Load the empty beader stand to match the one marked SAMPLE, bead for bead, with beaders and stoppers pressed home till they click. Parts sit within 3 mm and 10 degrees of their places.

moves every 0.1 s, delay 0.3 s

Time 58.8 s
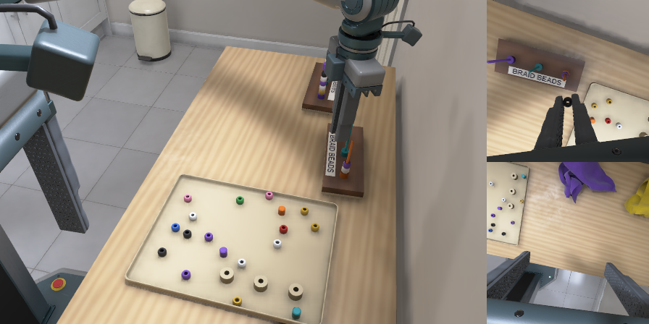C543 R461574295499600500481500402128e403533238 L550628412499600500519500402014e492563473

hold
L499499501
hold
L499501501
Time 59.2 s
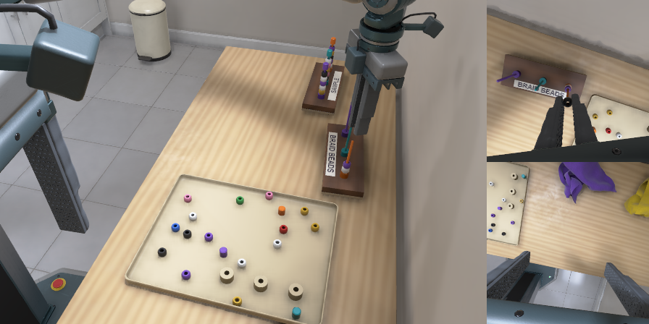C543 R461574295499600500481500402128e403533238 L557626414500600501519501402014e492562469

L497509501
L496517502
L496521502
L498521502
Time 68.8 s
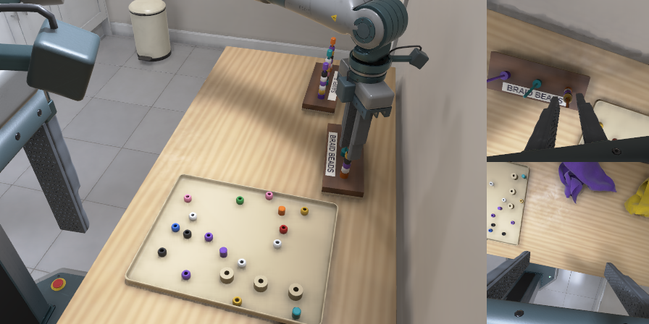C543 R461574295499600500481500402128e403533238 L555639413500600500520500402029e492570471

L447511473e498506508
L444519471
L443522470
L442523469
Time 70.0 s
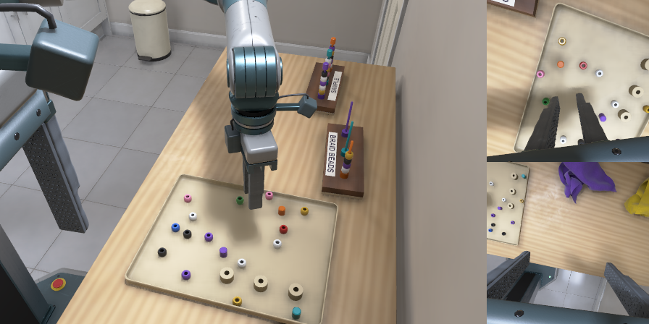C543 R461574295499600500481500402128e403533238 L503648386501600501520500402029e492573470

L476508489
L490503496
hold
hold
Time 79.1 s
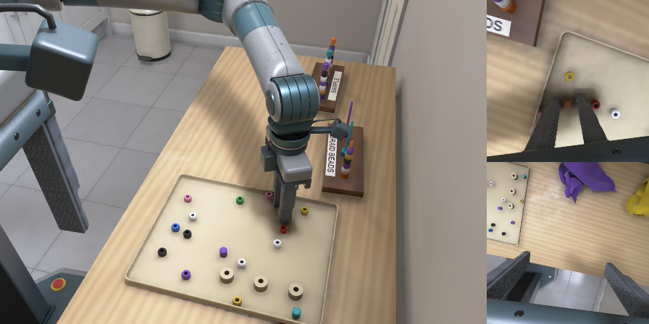C543 R461574295499600500481500402128e403533238 L521662392500600500520500402029e491582470

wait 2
L500489501
L501479501
L507467506
L514461511
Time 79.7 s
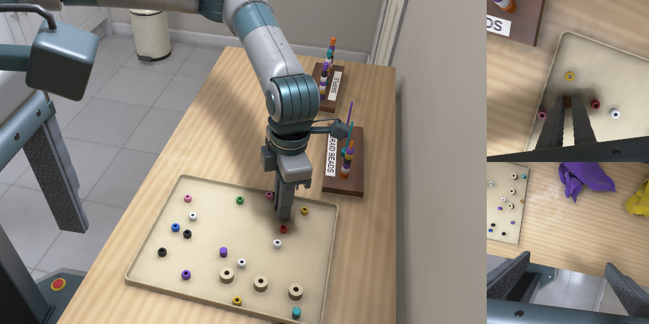C543 R461574295499600500481500402128e403533238 L521662392500600500520500402013e491582470

L524457518
L531458521e501475503
L536458524e501475501
L539457524
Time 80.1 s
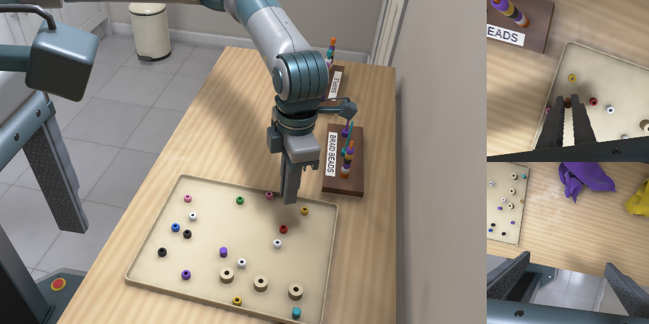C543 R461574295499600500481500402128e403533238 L524651394500600500520500402013e491577472

L540461526
L541466527
L544476530
L545483530
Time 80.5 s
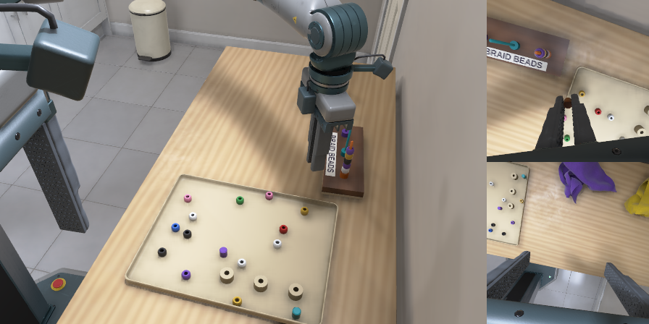C543 R461574295499600500481500402128e403532238 L538636402500600500520500402013e492568473

L535491524
L521495514
L509498506
L502498502
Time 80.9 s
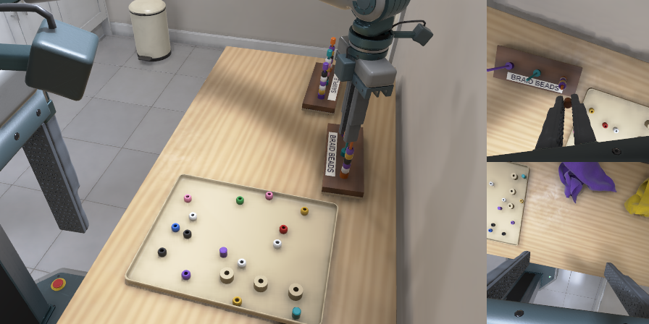C543 R461574295499600500481500402128e403532238 L554628411499600500520500402013e492563471

hold
hold
hold
L495507500
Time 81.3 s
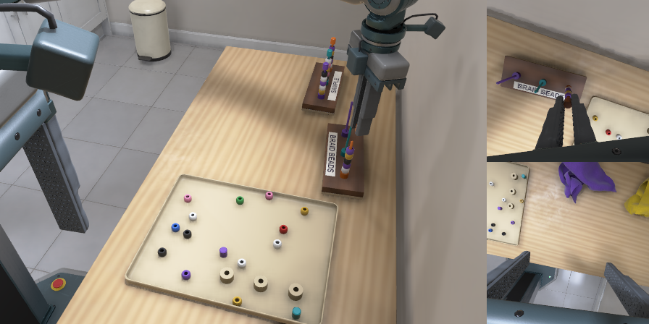C543 R461574295499600500481500402128e403532238 L558627414500600500520500402013e492562469

L492514500
L491519500
L494517501
L497515501
L498513500
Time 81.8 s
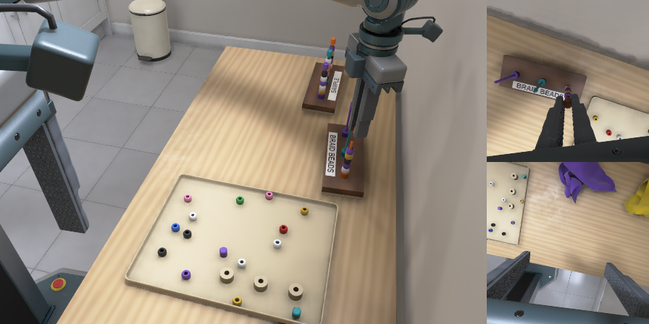C543 R461574295499600500481500402128e403532238 L556629413500600501520500402013e492563469

L498511500
L499509500
hold
hold
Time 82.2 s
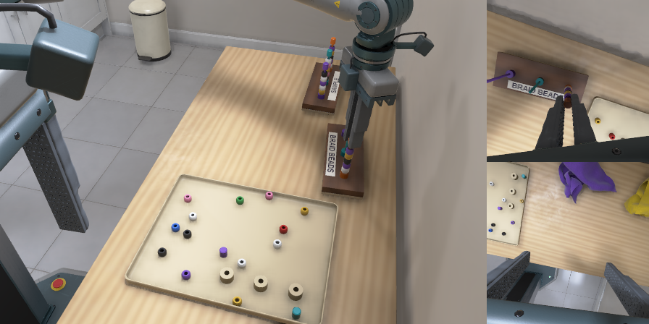C543 R461574295499600500481500402128e403532238 L555635413500600500520500402013e492566470

L499504502
L499501502500500500515
L499500502500500500504
L499500502
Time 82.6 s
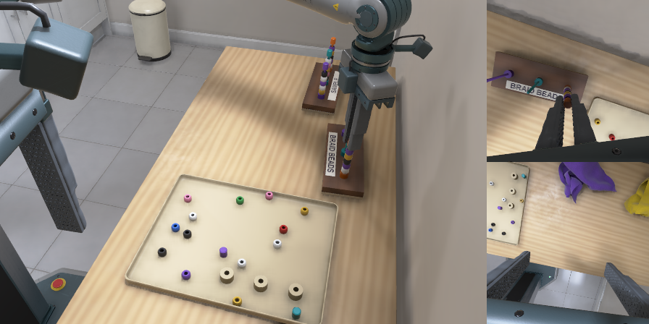C543 R460573295499600500481500402128e403532238 L555636413500600500520500402013e492567470

hold
hold
hold
hold
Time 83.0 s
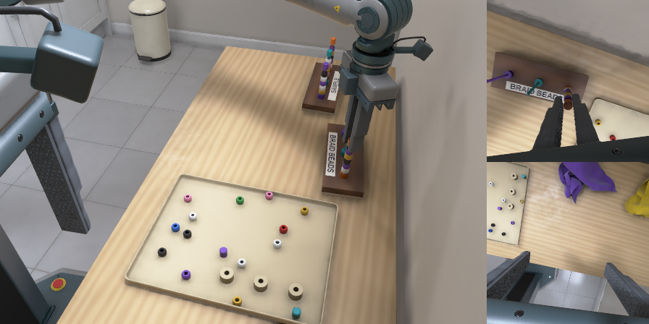C543 R461574295499600500481500402128e403532238 L555636413500600500520500402017e492567470

L500499501500500500497
hold
L499497501
L498493501
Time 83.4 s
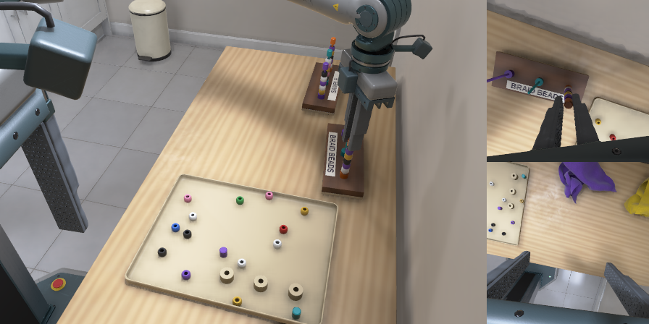C543 R461573295499600500481500402128e403532238 L555636413500600500520500402017e492567471

L498491501
hold
hold
hold
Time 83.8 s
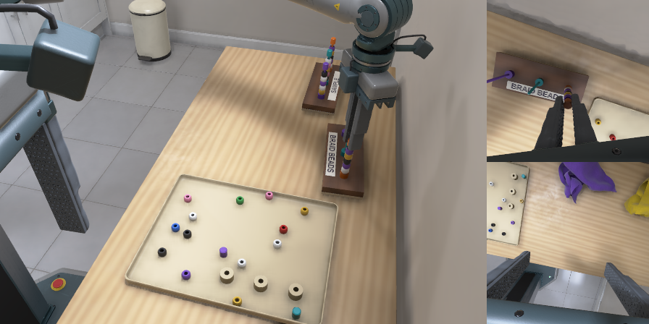C543 R461574295499600500481500402128e403532238 L555635413500600501520500402014e492566470

hold
L499494501500500500515
L498489500
L489485495
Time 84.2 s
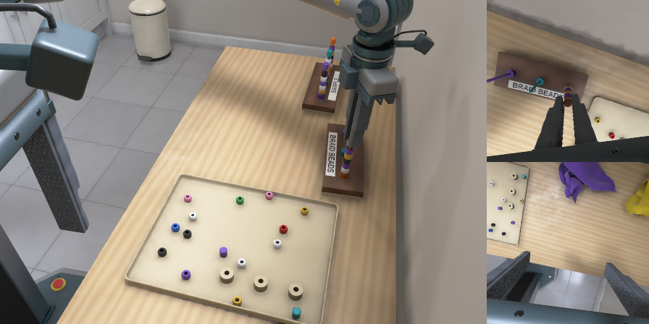C543 R461574295499600500481500402128e403532238 L555634413500600500520500402014e492566471

L477487489
L461495481
L448505475
L442513472
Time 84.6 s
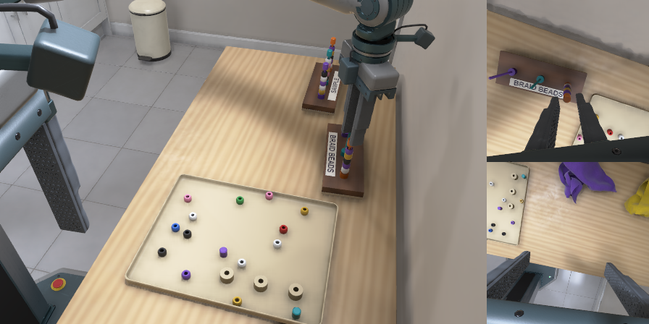C543 R461574295499600500481500402128e403532238 L554630412500600501520501402029e492564471

L441516471
L441517470
L440517470e501508496
L440517470
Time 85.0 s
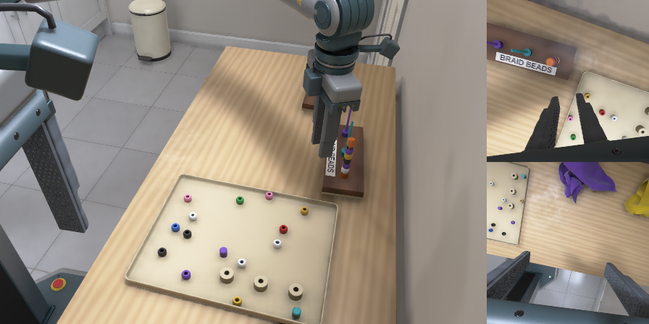C543 R461574295499600500481500402128e403532238 L536632404501600501520501402029e491565475

L439518470
L440518469
L441519469
L442519469
